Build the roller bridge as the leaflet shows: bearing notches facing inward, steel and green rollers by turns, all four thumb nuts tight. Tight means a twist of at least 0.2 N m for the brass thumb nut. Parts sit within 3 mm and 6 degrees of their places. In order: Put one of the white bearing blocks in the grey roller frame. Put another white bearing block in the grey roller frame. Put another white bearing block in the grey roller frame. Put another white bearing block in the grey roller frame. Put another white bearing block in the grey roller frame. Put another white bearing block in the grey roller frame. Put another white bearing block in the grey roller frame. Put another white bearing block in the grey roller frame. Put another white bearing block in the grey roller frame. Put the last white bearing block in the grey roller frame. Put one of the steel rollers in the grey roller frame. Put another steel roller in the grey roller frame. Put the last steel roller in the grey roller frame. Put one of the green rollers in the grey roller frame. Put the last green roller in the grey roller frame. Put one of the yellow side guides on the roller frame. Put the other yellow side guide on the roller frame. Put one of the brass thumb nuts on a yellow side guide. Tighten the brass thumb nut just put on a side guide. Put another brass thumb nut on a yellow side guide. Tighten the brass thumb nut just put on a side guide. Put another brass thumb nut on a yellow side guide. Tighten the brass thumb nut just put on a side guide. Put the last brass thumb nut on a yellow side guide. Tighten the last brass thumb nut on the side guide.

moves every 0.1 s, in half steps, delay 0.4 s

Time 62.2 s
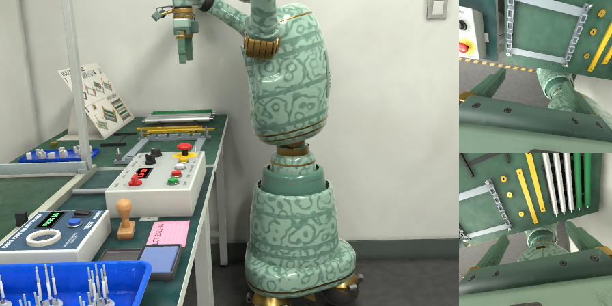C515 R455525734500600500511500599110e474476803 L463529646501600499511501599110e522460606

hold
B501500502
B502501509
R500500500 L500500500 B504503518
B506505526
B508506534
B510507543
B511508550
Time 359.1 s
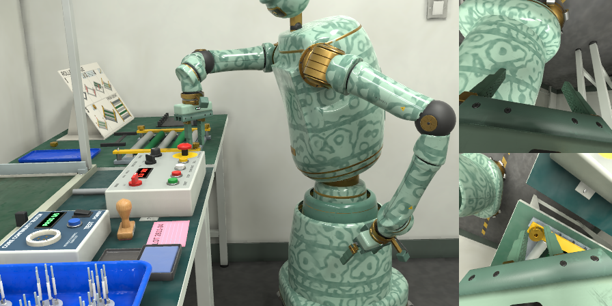C515 R468590613500600500430500429033e473533685 L586673585471577557412501453110e619562539

R500500500500386500500
R500502500500386500500
R502500501500386500500
R503500499500386500500e513540491
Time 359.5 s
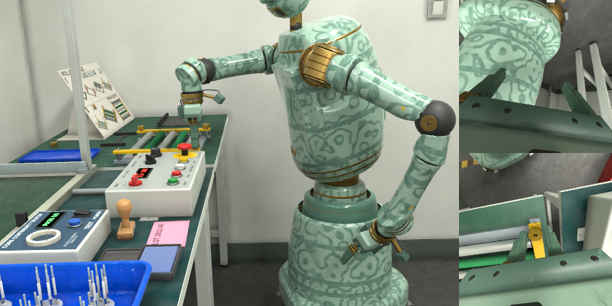C515 R468590612500600500511500401033e473540685 L586673585471577557412501453110e619562539

R501500498500384500500
R500500500500386500500
R500500500500386500500
R502500501500390500500e515536488
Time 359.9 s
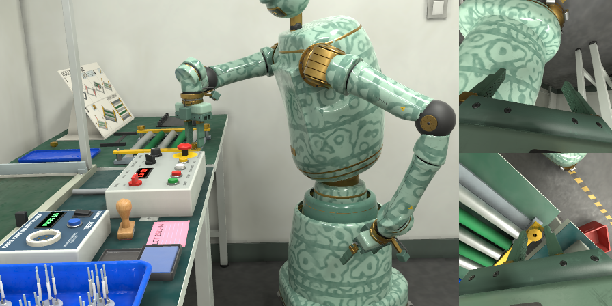C515 R469590612500600501584500445033e475548684 L586673585471577557412501453110e619562539

R502498501500412500500
R500498500500444500485
R500500500500492500500
R500500500500538500500
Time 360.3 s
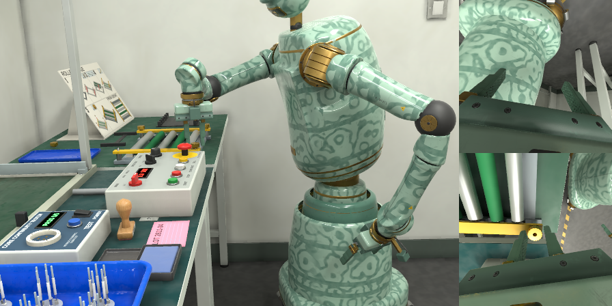C515 R469590612500600500596500529033e478556681 L586673585471577557412501453110e619562539

R502500501500578500500
R502500501500604500500e488472511
R502500501500614500500
R503500499500616500500
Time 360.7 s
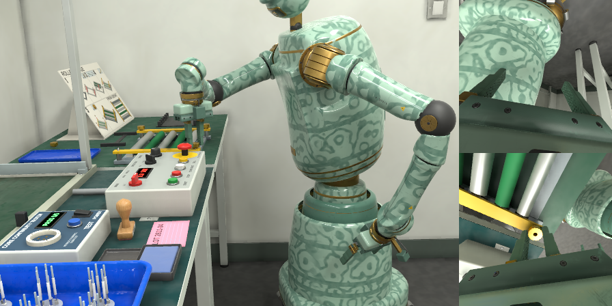C515 R469590613500600500584500554026e479559680 L586673585471577557412501453110e619562539

R503500499500616500500
R504500500500618500500
R504500500501618498500e490468505
R504500500501616498500
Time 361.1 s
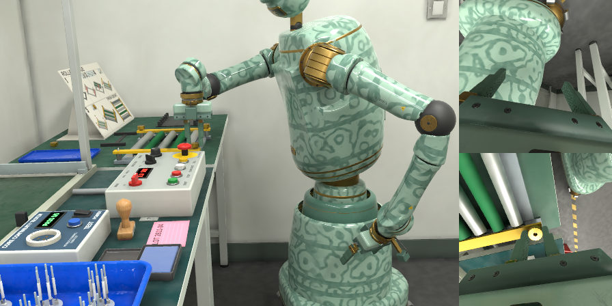C515 R469590612500600500598500480026e477554682 L586673585471577557412501453110e619562539

R504500500501616498500
R506500499500616500500
R506500499500618500500
R506500499498618499500
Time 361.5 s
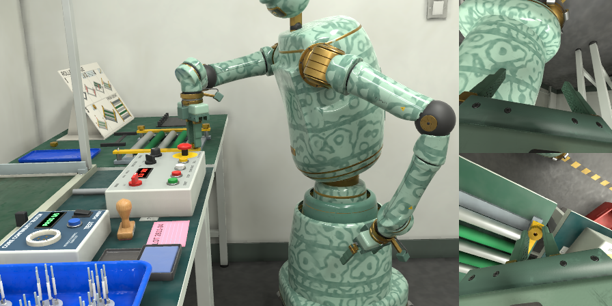C515 R468590612500600500547500412026e474546684 L586673585471577557412501453110e619562539

R506500499498618499500
R504498498499616497500
R504498498498616499500
R504498498500618500500
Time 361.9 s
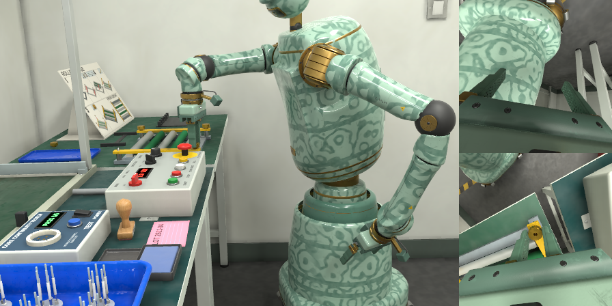C515 R467590613499600500461500408026e473537685 L586673585471577557412501453110e619562539

R504498498500616500500
R504498498498616499500
R502498497498616499500
R502498497500618500500
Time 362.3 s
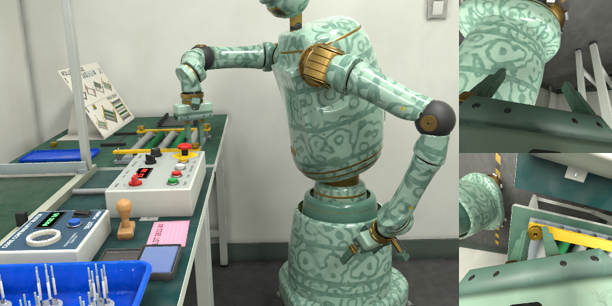C515 R468590614500600500404500471026e473529685 L586673585471577557412501453110e619562539

R502498497500616500500
R502498497499616502500
R501498498499616502500
R501498498500612500500
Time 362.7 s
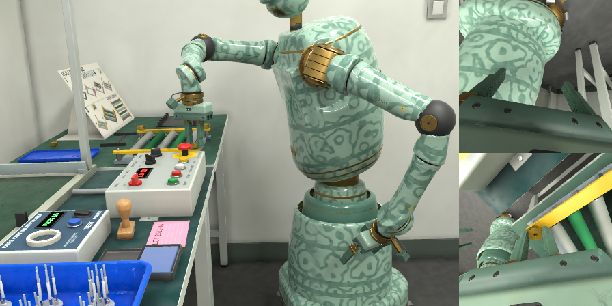C515 R468590614500600500417500556026e474520683 L587673585471577557412501453110e619562539

R501498498500590500500
R501498498499560502500
R501498498499532502500
hold
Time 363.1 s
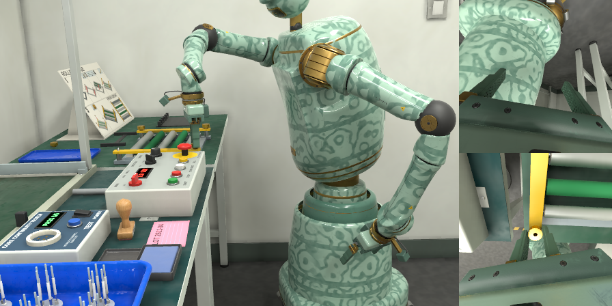C515 R469590614500600500479500598026e477512681 L587673585471577557412501453110e619562539

hold
R501498498500478500515
R501496498500454500507
R499498502500426500500
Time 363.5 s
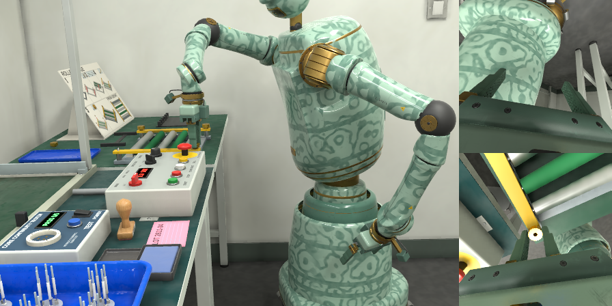C515 R469590613500600500529500596026e479507679 L586673585471577557412501453110e619562539

R501500503500402500500
R500500500500392500500
R500500500500392500500
R500500500500392500500
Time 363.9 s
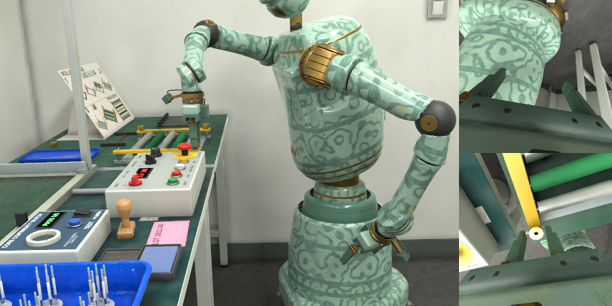C515 R469589613500600500505500600033e478508679 L587673585471577557412501453110e619562539

R500500500500392500500
R500500500500392500500
R502500501500392500500
R502500501500392500500
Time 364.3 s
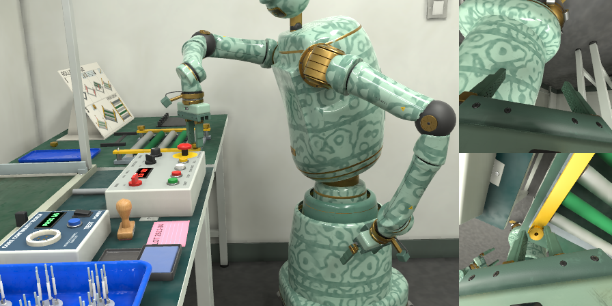C515 R469590614500600500430500572033e475517683 L587673585471577557412501453110e619562539

R500500500500392500500
R500500500500392500500
R502500501502392501500
R502500501502390501500
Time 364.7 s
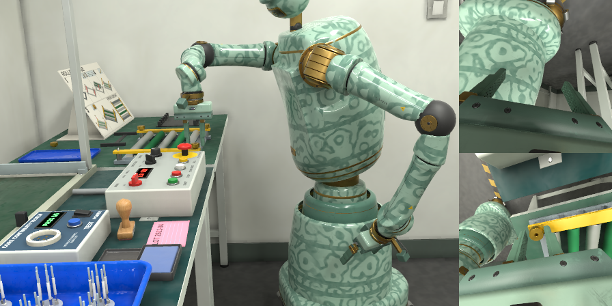C515 R468590613500600500400500497033e473526685 L586673585471577557412501453110e619562539

R501498498500392500500
R500498500498392499500
R500500500500392500500
R502500501499392502500
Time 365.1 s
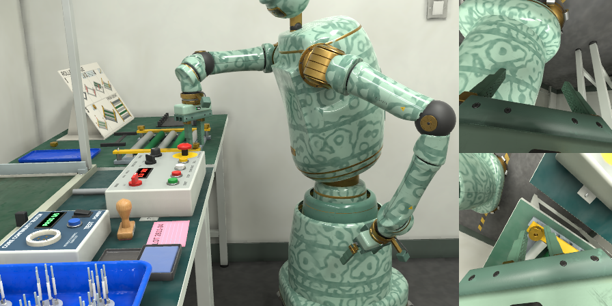C515 R468590613500600501436501423033e473534685 L586673585471577557412501453110e619562539

R502500501499392502500
R500500500500392500500
R500500500500392500500
R500500500500390500500
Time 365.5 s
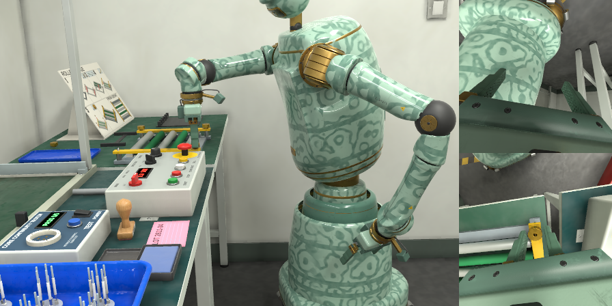C515 R468590612500600501514501401033e473541684 L586673585471577557412501453110e619562539

R503498499500390500500
R503498499500392500500e515534488
R500500500500396500500
R500500500500418500500
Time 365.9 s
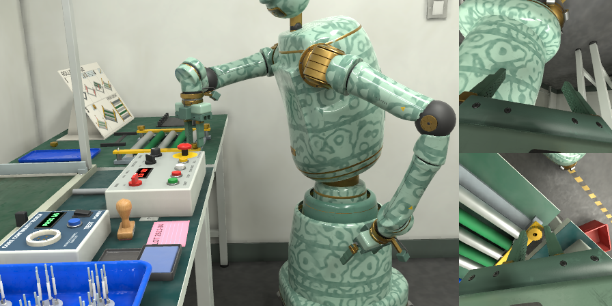C515 R469590612500600500583500444033e475548684 L586673585471577557412501453110e619562539

R502500501500448500482
R502500501500492500500
R502500501500536500500
R502500501500576500500
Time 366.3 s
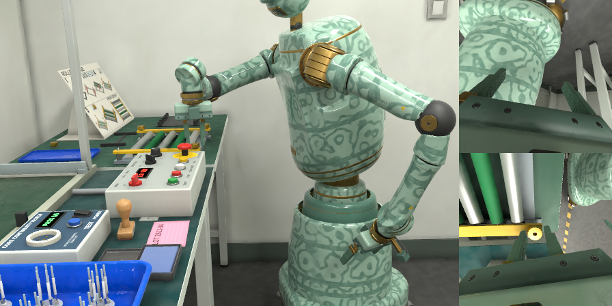C515 R469590612500600500598500520033e478555681 L587673585471577557412501453110e619562539

R502500501500604500500e487472509
R502500501500616500500
R503500499500618500500
R503500499500618500500
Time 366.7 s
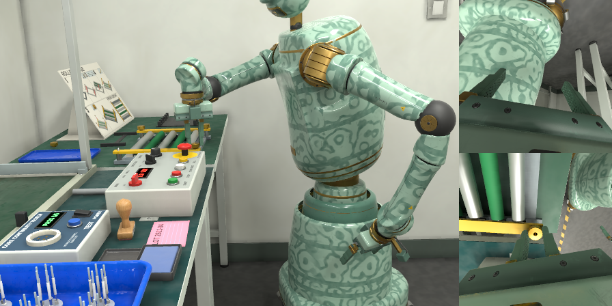C515 R469590612500600500599500515026e478556681 L586673585471577557412501453110e619562539

R504500500501616498500
R504500500501616498500e493468503
R504500500500616500500
R503500499500616500500
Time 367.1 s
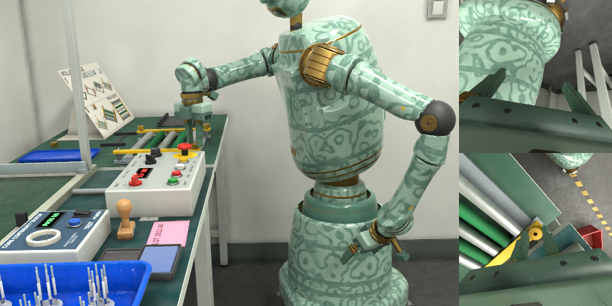C515 R468590612500600500576500434026e475549684 L586673585471577557412501453110e619562539

R504500498501616498500
R504500498501616498500
R504500498498616499500
R504500498498616499500
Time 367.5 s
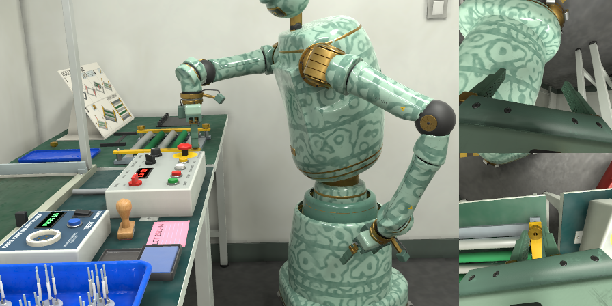C515 R467590612499600500498500400026e473541685 L586673585471577557412501453110e619562539

R504500498500618500500
R504500498500618500500
R502500497498616499500
R501500498498616499500
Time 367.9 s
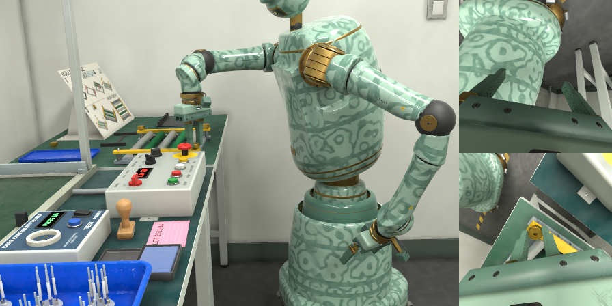C515 R467590613500600500422500437026e473533685 L586673585471577557412501453110e619562539

R502500501500612500500
R504500500500590500500
R503500499500564500500
R503498499500534500500
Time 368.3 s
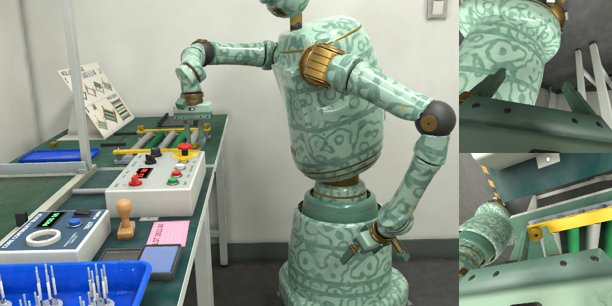C515 R468590613500600500402500520026e473524684 L586673585471577557412501453110e619562539

hold
hold
R504498500498514499500
R503498502498530499500
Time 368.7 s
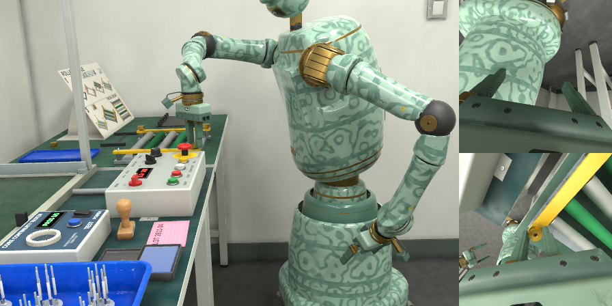C515 R468590614500600500430499572026e475518683 L586673585471577557412501453110e619562539

R503498502500548500500
R503498499500562500500
R501498498500556500500
R500498500500540500500
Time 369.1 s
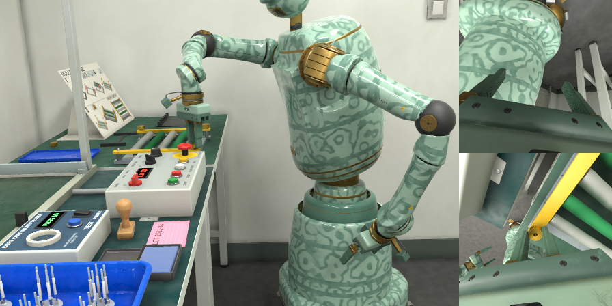C515 R469590614500600500437500578026e475517683 L586673585471577557412501453110e619562539

R502498501500520500500
R500498500500506500500
hold
hold
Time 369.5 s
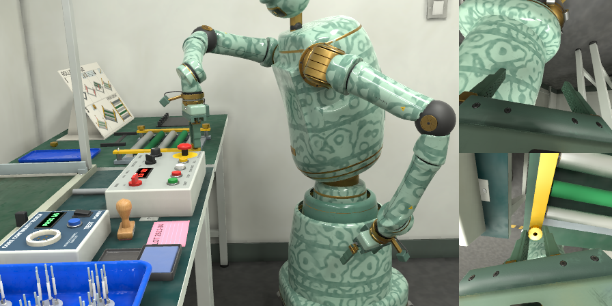C515 R469590614500600500471500596026e476513682 L587673585471577557412501453110e619562539

R500498500500510500500
R500498500500520500500
R500498500499524502500
R502498501499522502500
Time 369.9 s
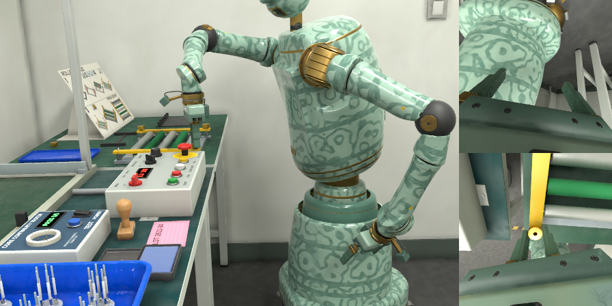C515 R469590614500600500477500597025e476512681 L586673585471577557412501453110e619562539

R502498501500516500500
hold
hold
R499498502500502500514
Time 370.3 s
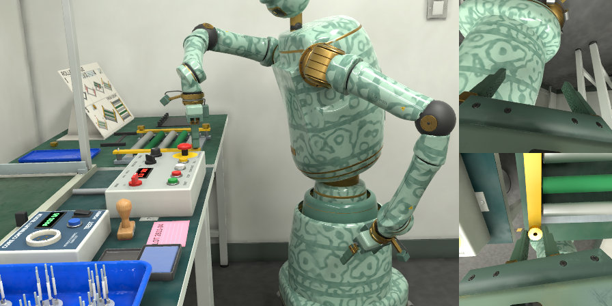C515 R469590614500600500489500599026e477511681 L587673585471577557412501453110e619562539

R499498502500502500508
hold
hold
R502496501
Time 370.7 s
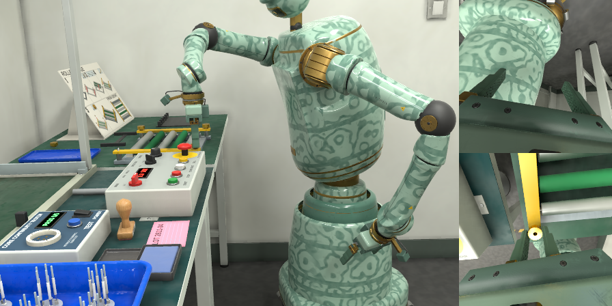C515 R469590614500600500494500600026e477511681 L586673585471577557412501453110e619562539

R502476504500498500500
R501458510500496500500
R498466529500486500500
R495482556500474500505
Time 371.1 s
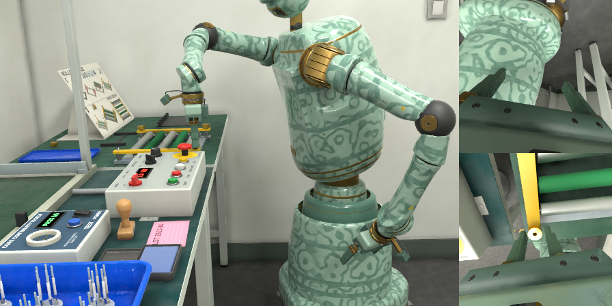C515 R469590614500600500495500600034e477510681 L586673585471577557412501453110e619562539

R490494586500462500500
R486498607500454500500
R485500619501450498497
R485500623503448499500
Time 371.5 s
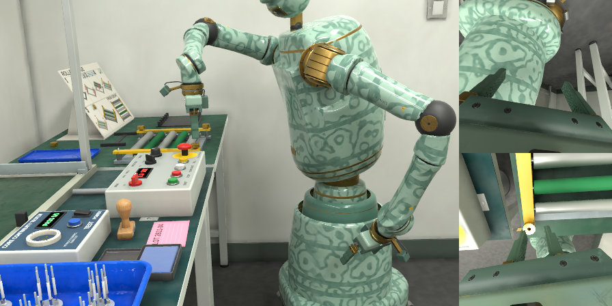C515 R469583619500600500486500599034e477507685 L587673585471577557412501453110e619562539

R486500622503448499500
R486498622501448498500
R486498622501448498500
R486498622503446499500
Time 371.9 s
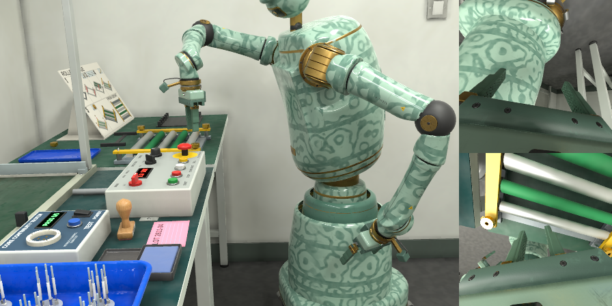C515 R465583643500600499453501588036e474508708 L586673585470577557412501453110e619562539

R487500620503448499500
R485500619502448501500
R485500619502448501500
R484500621503448499500
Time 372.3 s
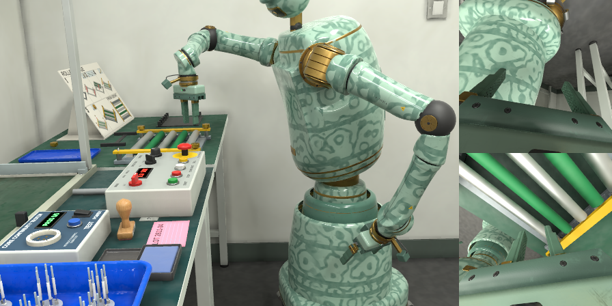C515 R461582669500600499422501563036e479513735 L586673585470577557412501453110e619562539

R486502622503448499500
R485500623503448499500
R485500623503448499500
R485500623501448498500
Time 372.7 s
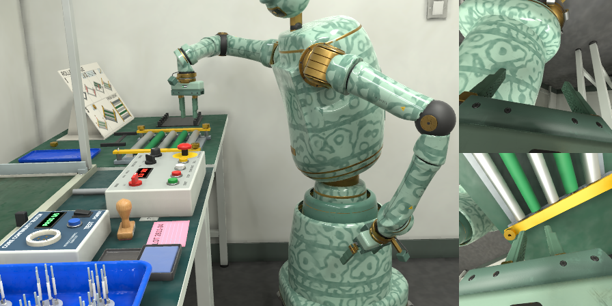C515 R458582695500600499404500527036e491520756 L587673585470577557412501453110e619562539

R485500623500446500500
R485500619502448501500
R487500613502452501500
R489500602502456501500
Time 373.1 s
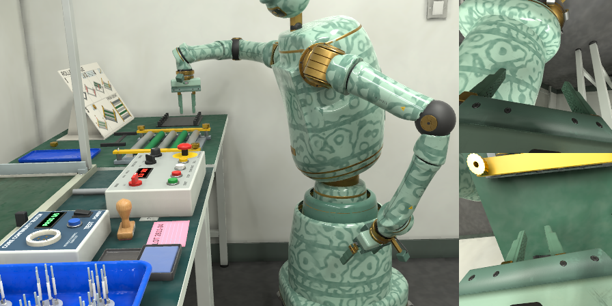C515 R454582722500600500401500488036e506526770 L587673585471577557412501453110e619562539

R490500575502468501500
R492500545502482501500
R496500521502492501500
hold
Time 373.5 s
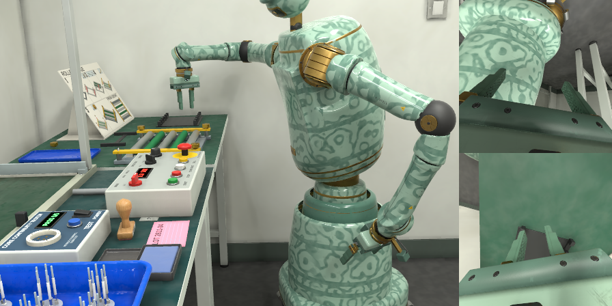C515 R450582747500600499413500451036e516530776 L587673585471577557412501453110e619562539

hold
hold
B501499503
B504496512
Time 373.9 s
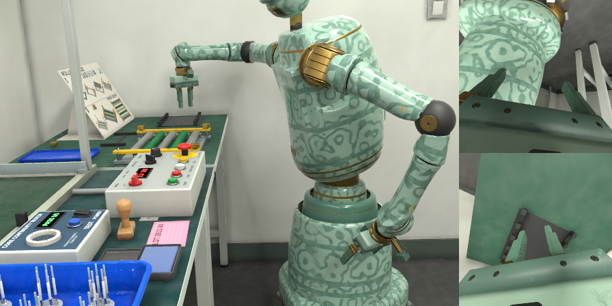C515 R449582755500600500420500440036e519531777 L587673585471577557412501453110e619562539

B509492523
B514488535
B519484546
B523481555
B525479563
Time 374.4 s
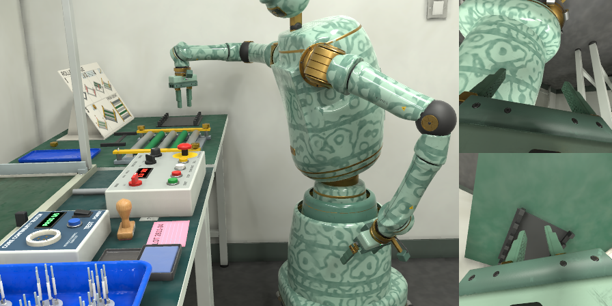C515 R447582754500600500420500439036e516531777 L587673586470577556412501452110e620562540

B528477569
B530475573
B531475576
B531475575
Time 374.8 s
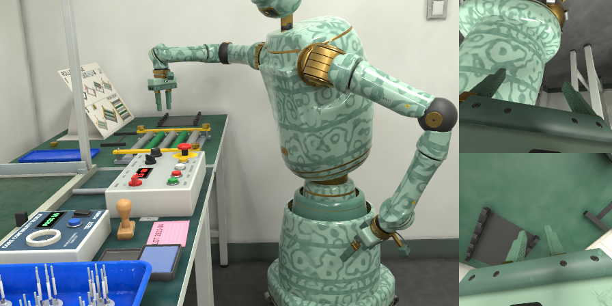C515 R425582739500600500429500429036e491531771 L586673592462577552420501440110e625562551

B530475573
B528477569
B526479562
B522482553
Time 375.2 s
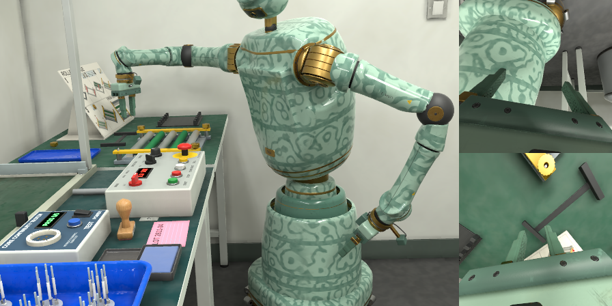C515 R394583710500600500447500415036e451531755 L584673601452577542435501424110e631562570

B518485544
B514488534
B509492522
hold
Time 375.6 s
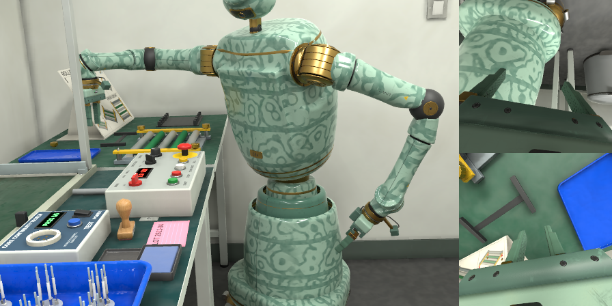C515 R371583675500600500466500406036e418531732 L580673610444577531452501412110e633562589

R502498501500500500500
hold
R500500500
hold
